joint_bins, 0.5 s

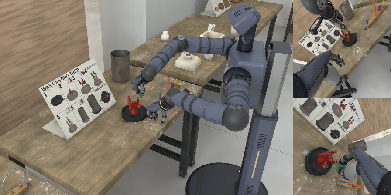R joints 96 -13 -101 63 -114 107 -86, 557 62 955, -14 -31 -94, 88 -47 2, 4, tips 15 36 124, 24 54 126, 7 55 125, -10 43 56, -22 42 51. L joints 11 101 -16 132 90 -42 7, 406 302 962, 1 0 -100, -82 57 -1, 30, tips 15 -24 124, 24 -69 126, 6 -70 125, -10 -41 66, -21 -39 60. Torso joints 654. Base. Camera 160 1525 1887, 20 -82 -54, -97 -24 0

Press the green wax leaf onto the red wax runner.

112 118 137 108 108 130 119 0 128 128 128 128 128 128 128 128 128 128 128 128 128 128 128 127 128 126 128 127 130 128 81 128 128 128 128 128 128 128 128 128 128 128 128 128 128 128 130 128 128 128
